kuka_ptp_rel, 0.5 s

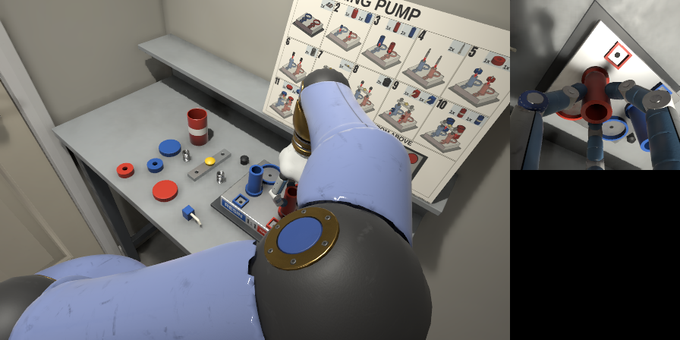R joints -111 -53 -99 104 -55 73 -67, 489 -123 107, 1 2 -100, -6 100 2, 25, tips 0 -18 146, 18 11 145, -20 12 145. Torso joints 530. Base. Camera 105 -231 589, 61 32 -73, 54 -84 8

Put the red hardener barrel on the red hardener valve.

PTP_REL {A1 -0.59, A2 3.69, A3 -3.19, A4 0.67, A5 3.07, A6 -3.38, A7 19.16}
GRIP(10.7)
SET_index({index_x 0.0, index_y 1.5, index_z 0.1})
SET_middle({middle_x -1.0, middle_y -1.0, middle_z 0.5})
